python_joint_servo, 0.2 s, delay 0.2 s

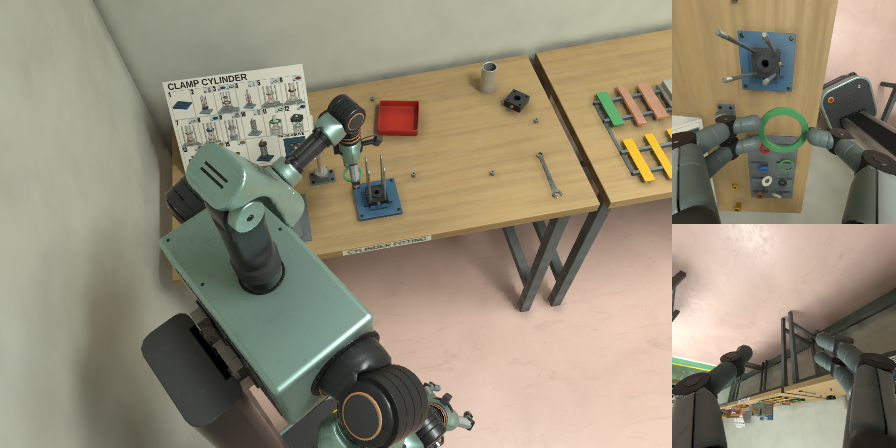R joints -46 -1 122 9 -46 -108, 284 -208 946, 51 12 -85, -23 97 0, 70, tips 0 -44 145, 12 43 147, -12 43 147. L joints 17 24 91 24 -107 60, 494 377 1053, 0 0 -100, -51 -86 0, 44, tips 0 31 130, 12 -30 131, -12 -30 131. Torso joints 943. Base. Camera -69 -425 2317, 28 47 -84, 77 -63 -9
right.servo_j([-0.796, -0.012, 2.134, 0.161, -0.801, -1.892])
right.gripper.move(0.070)
right.move_thumb(0.000, -0.044, 0.145)
right.move_index(0.012, 0.043, 0.147)
right.move_middle(-0.012, 0.043, 0.147)
left.servo_j([0.294, 0.411, 1.581, 0.412, -1.872, 1.041])
left.gripper.move(0.044)
left.move_thumb(0.000, 0.031, 0.130)
left.move_index(0.012, -0.030, 0.131)
left.move_middle(-0.012, -0.030, 0.131)
torso.move(0.943)
base.move(0.000, 0.000, 0.000)

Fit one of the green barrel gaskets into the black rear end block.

right.move_thumb(0.000, -0.043, 0.145)
left.servo_j([0.475, 0.335, 1.353, 0.306, -1.837, 0.963])
left.gripper.move(0.029)
left.move_thumb(0.000, 0.026, 0.129)
left.move_index(0.012, -0.026, 0.130)
left.move_middle(-0.012, -0.026, 0.130)
